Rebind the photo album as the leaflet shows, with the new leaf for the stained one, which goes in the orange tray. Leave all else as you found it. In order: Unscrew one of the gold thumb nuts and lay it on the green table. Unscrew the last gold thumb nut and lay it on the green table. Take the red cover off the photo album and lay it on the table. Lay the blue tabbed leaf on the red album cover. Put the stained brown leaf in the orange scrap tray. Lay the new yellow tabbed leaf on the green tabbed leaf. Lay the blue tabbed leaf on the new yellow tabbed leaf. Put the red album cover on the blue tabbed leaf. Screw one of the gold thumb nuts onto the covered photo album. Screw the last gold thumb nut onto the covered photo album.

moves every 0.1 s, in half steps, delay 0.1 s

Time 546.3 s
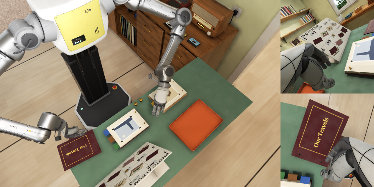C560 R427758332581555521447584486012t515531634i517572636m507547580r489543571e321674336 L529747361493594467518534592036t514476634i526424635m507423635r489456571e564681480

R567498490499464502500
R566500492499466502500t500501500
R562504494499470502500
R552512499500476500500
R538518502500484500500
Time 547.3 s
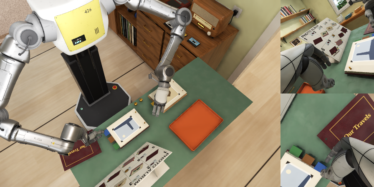C560 R449763331567556549455583467011t515532634i517570636m507547580r489543571e345687326 L529747361493594467518534592036t514476634i526424635m507423635r489456571e564682480

hold
R502510504
R504520508
R511526512
R517528514
R524518519500500500500
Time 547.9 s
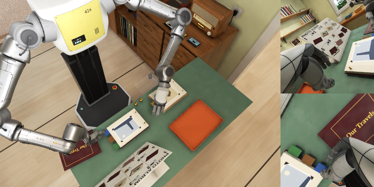C560 R450767332567555549455583467011t515532634i517570636m507547580r489543571e347690327 L529747361493594467518534592036t514476634i526424635m507423635r489456571e564682480

R524504521502500497500t500502500i499498500
R518498517508500488500i499500500
R509496508516500480500t501510497i501491497m500500499r500500499
R501494503521500473500t503526490i505475490m500500497r500500497
R496492499522500469500t503530487i505471487m500500496r500500497
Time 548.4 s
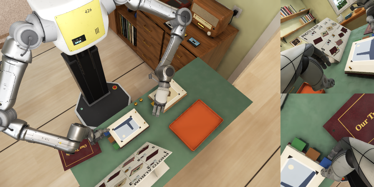C560 R456769337571547553462589473005t516535634i517567635m507546580r489543571e349695330 L530747361493594467518534592036t514476634i526424635m507423635r489456571e564682480

R496490499522502469500t504533482i506469482r500500497
R497490501520502470500t505538476i506464475m500500497r500500497
R497492501515502474500t505538476i507464475m500500497r500500497
R498494499511502481500t505539475i508464475m500500497r500500497
R500496500507500490500t505539476m500500497r500501497
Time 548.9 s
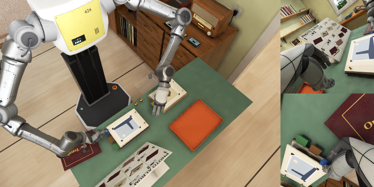C560 R456766337580516558487599491000t518544631i519558632m507547574r489543566e343703340 L529747361493594467518534592036t514476634i526424635m507423635r489456571e564682480

R499498502502500497500t505538477i508465477m500500497r500501497
R499498502t505537478i508466478m500500497r500501497
Rt505538477i508465477m500500497r500501498
Rt505539476i508464476m500501498
R499498502501500498500t505539475i508463475m500501498r500502499
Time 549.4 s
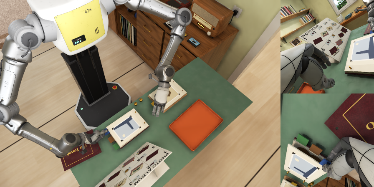C560 R456765336580511558491599494000t518545631i518558632m507547570r489545561e342705342 L529747361493594467518534592036t514476634i526424635m507423635r489456571e564682480

R499496502503500495500t505539475m500501499
R499494502507500490500t505539475i508463475m500501499
R499492502509500484500t505539475
R499492502509500480500t505539475
R501488503509500480500t505539475
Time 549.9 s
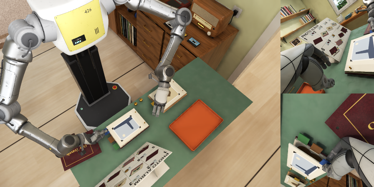C560 R456764336581503559498600498000t518545631i518558632m507549568r489547560e342707345 L529747361493594467518534592036t514476634i526424635m507423635r489456571e564682480

R499488502505500482500t505539475
R499490502504500483500t505539475
R499490502505502486500t505539475
R499486502503502488500t505539475
R501482503501500491500t505539475
